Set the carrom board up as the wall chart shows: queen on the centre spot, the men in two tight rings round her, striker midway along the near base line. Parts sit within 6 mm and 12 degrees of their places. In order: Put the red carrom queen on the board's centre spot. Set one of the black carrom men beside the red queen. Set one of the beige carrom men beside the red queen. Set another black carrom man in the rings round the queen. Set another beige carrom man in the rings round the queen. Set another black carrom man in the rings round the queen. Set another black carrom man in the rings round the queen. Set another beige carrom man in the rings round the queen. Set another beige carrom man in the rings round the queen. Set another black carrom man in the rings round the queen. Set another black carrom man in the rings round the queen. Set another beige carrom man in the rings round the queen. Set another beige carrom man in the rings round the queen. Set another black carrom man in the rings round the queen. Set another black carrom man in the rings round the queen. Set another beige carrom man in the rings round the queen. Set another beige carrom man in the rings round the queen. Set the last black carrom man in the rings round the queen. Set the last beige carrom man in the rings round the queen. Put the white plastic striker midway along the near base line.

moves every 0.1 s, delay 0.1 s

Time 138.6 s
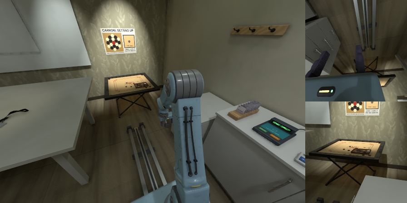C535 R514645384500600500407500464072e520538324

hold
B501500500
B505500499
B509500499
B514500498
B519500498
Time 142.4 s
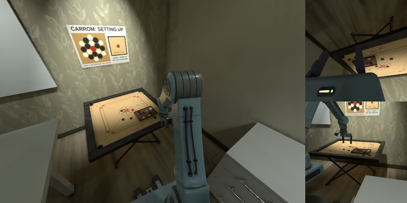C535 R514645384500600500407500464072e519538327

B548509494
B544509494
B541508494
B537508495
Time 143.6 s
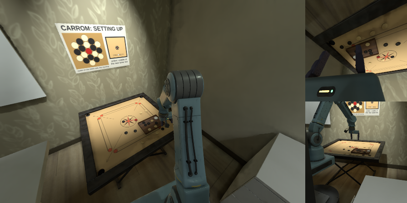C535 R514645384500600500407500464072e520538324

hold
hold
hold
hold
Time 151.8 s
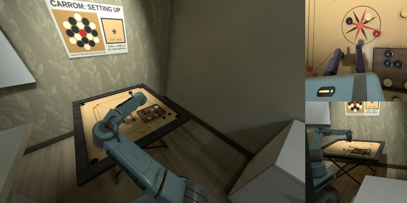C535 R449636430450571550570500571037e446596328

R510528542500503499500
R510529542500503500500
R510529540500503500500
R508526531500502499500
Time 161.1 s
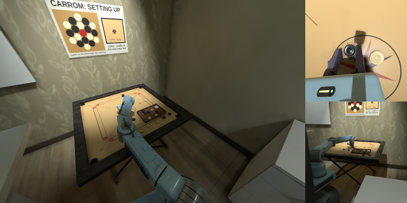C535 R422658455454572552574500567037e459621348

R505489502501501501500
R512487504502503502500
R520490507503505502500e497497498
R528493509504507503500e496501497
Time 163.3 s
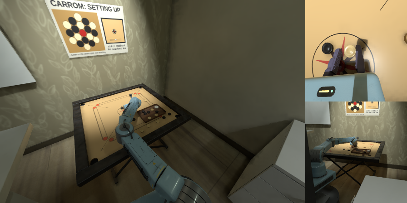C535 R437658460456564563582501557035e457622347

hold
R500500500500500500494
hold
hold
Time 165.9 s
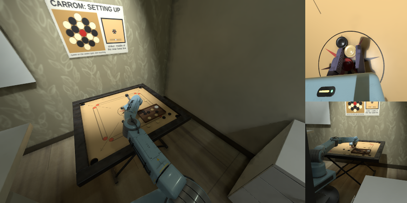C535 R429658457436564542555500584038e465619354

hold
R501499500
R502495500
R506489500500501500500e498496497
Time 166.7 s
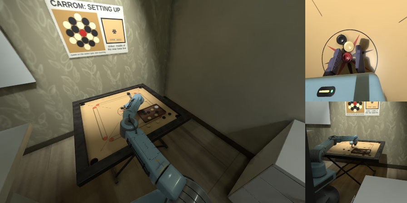C535 R437651455439564547561500579037e459613348

R544499486500514500500
R545501486499514500500e487495485
R546501485499515500500
R545501486500515500500
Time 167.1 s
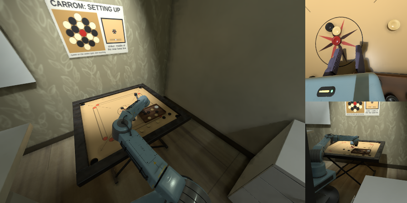C535 R456651448450564558576501565037e453610341

R543500486500514499500
R541501487500513499500
R530502491500509500500
R518503495500506500500
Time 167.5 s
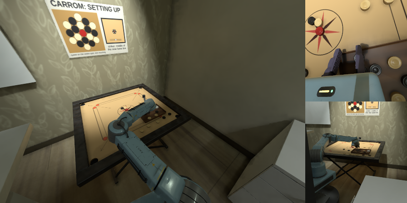C535 R474651443463564567587500549037e451608339

R509503497
hold
R500500500
hold
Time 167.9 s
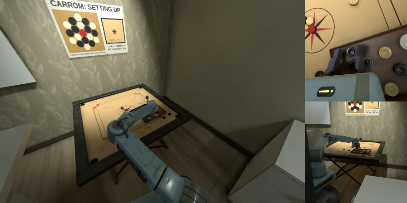C535 R477652442465564569589500545037e451608339

R500500500
R500503500e499506500
R500507500
R500508500
R500507500
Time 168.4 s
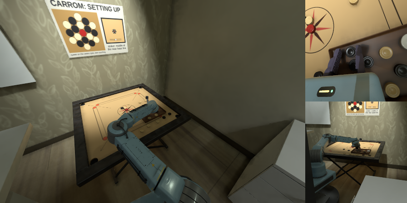C535 R477653442465564569589500545037e451610339

R500508500
R500508500
R499506499
R498503499
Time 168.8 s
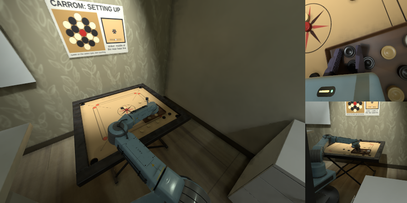C535 R477656442465564569589500545037e451612339

hold
hold
R500500500499500500490
hold
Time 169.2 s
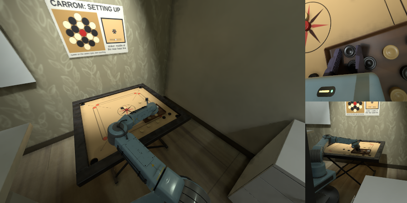C535 R477657442465564568589500545035e451612339

R500500500500500500500
R500500500500500500494
hold
hold
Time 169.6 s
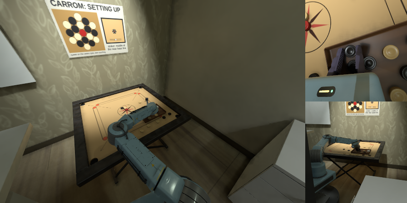C535 R477657442465564568589500545030e451612339

R500499500
R500495500
R499489500
R496484501500501500500
R492483504500503500500
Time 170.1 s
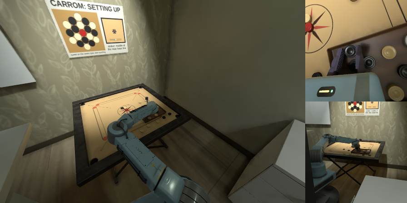C535 R476653442465564568589500545030e451609338

R482487510500507500500
R470492515501511500500
R460497519501514499500e488520490
R456500521500516499500e491521493
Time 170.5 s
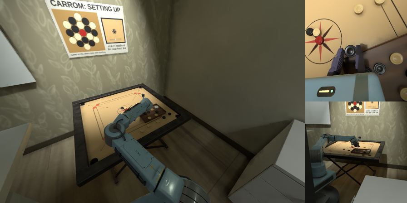C535 R464649448476564573595500531030e447612334

R457501521500516500500e496519498
R459500520501515500500
R463503518501513500500
R467507515501511500500
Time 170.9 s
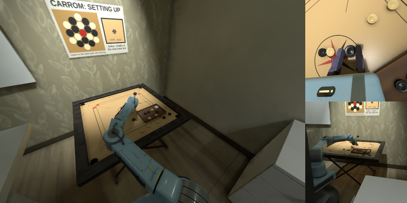C535 R447650456493565576600500510030e447619336

R470510515500511500500e513510516
R475510513500509501500
R481507510501507501500
R488506506501504500500
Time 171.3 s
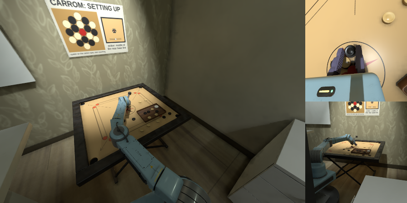C535 R436652461503564577600500496030e453623343

hold
hold
hold
hold
R500504500
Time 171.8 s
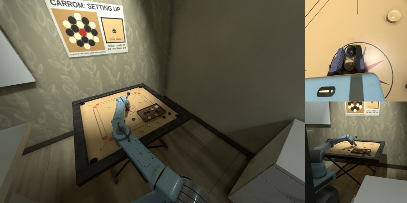C535 R435653462504564577600500495030e454624344

R501507499
R501509498
R500508497
R500507497
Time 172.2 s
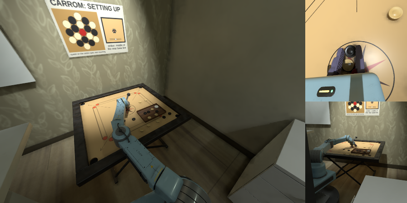C535 R435656462504564577600500495030e453626343

R500503498499500500515
R500501499499500500507
hold
hold
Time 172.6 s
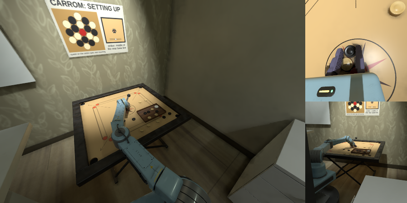C535 R435657461504565576600500495037e452626342

R500499500
R502494501
R506489503501499500500
R515484509502497500500
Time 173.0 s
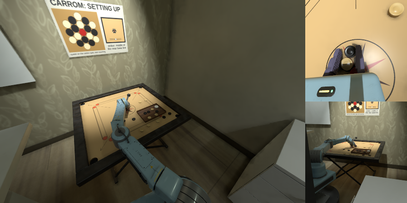C535 R437655461503564577600500496037e452624342

R523483515502494500500
R533487521503492500500
R539494525504490500500
R543499527504490500500
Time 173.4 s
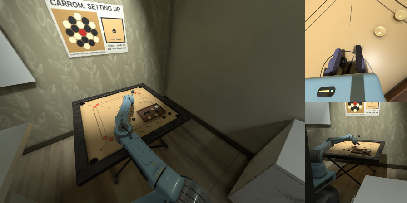C535 R450650470494561579600500507037e458619348

R542499527504490501500e527497522
R542500527504489501500
R543501527504489500500
R541503526504489501500
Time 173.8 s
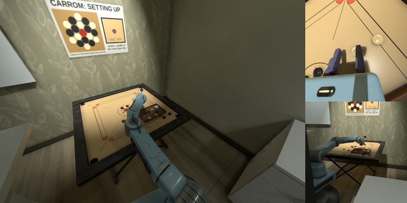C535 R468650481482556581598500522037e471618359

R536506523504490501500
R527507517503493501500
R517507511502495501500
R508504505
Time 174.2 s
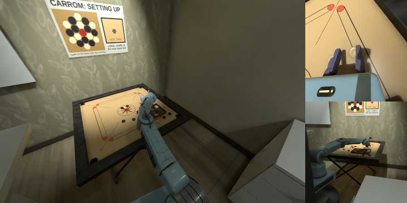C535 R480653489472552581594500533037e486621367

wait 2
R500500500
R500501500
R500504500
R501508500
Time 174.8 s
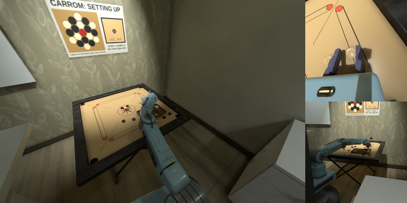C535 R481653489471551581594500533037e487621367

R501509500
R500508500
R499505499
R498503499
